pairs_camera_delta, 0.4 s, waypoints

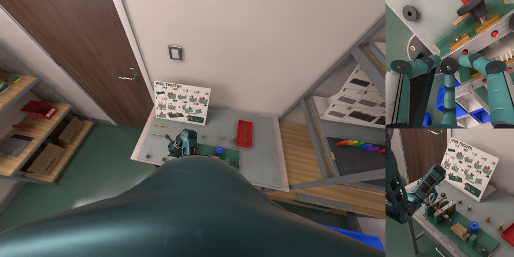R -88 166 821, 0 50 86, 98 -19 11, 31, tips 0 -26 152, 22 13 153, -18 10 153. Base. Camera 919, 0 -50 -87

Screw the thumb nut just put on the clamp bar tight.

position x=+0 y=+1 z=+0 rotation rx=+0.3 ry=+19.4 rz=+33.7 grip=-8 thumb thumb_x=+0 thumb_y=+37 thumb_z=-22 index index_x=-43 index_y=-24 index_z=-34 middle middle_x=+41 middle_y=-23 middle_z=-37 | base forward=+0 left=+0 turn_left=+0.0
